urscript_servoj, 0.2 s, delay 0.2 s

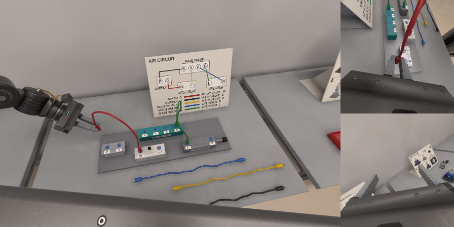R joints 28 139 -40 144 0 -37 -46, 422 -533 504, 94 -29 -21, -30 -95 -5, 110. L joints 93 76 -116 114 -40 28 -140, 396 330 144, 0 -72 -70, -100 1 -2, 13. Torso joints 790. Base. Head 5 54. Camera 122 7 656, 58 5 -81, 8 -100 0
servoj([0.4851, 2.4212, -0.7060, 2.5068, -0.0026, -0.6530, -0.8102]) # right
rq_move(0) # right
servoj([1.6220, 1.3302, -2.0276, 1.9920, -0.6940, 0.4833, -2.4453]) # left
rq_move(224) # left
set_torso([0.790])
set_base([0.000, 0.000, 0.0000])
set_head([0.0806, 0.9494])

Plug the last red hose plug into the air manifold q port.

servoj([0.4839, 2.4222, -0.7048, 2.5084, -0.0028, -0.6554, -0.8092]) # right
servoj([1.4986, 1.3489, -2.0560, 2.0271, -0.5582, 0.4593, -2.4650]) # left
rq_move(255) # left
set_base([0.000, 0.000, 0.0002])
